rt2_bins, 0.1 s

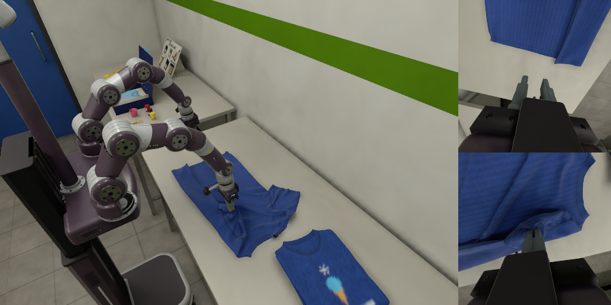R 473 -221 103, 4 -13 -99, -1 -99 13, 3. L 521 263 191, 9 2 -100, -100 0 -9, 28. Base. Camera 112 -907 1034, 37 69 -63, 86 -51 -5

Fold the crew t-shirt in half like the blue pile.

0 137 130 124 133 133 128 255 128 128 128 128 128 128 178 128 128 128
